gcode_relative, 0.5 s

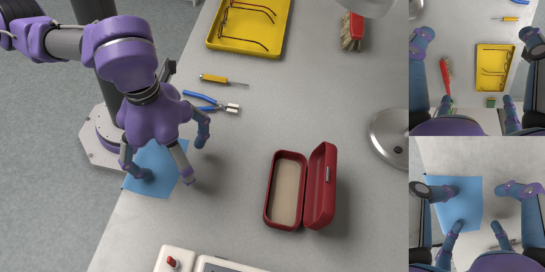R 688 -435 27, 19 6 -98, 88 -45 14, 100, tips 0 -59 179, 59 0 179, 0 60 179, -60 0 179. L 736 -39 298, 0 0 -100, -42 -91 0, 195, tips 0 110 179, 110 0 179, 0 -110 179, -110 0 179. Camera 952 -717 622, -33 49 -81, 83 55 0

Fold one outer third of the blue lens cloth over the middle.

T1 G91 G1 X11.4 Y4.0 Z0.6 A0.0 B0.1 C0.3 S100.2
T1 M100 (ring) -1.0 0.7 -0.5
T2 G91 G1 X0.0 Y0.1 Z0.0
